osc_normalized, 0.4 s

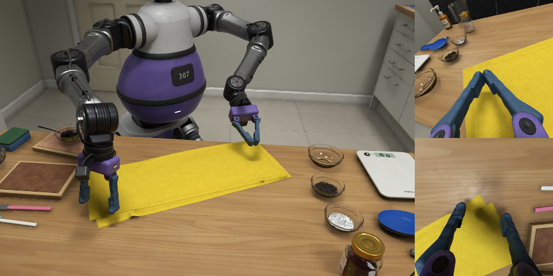R 617 -599 801, 9 -20 -98, -89 -46 1, 70. L 688 -134 823, 82 -39 -42, -44 -90 -1, 0. Camera 1231 -802 1356, -64 56 -53, 65 76 2

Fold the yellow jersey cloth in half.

[-0.119, -0.069, 0.026, -0.071, -0.008, -0.857, -0.40, 0.001, 0.000, 0.002, 0.000, 0.000, 0.000, 1.00]
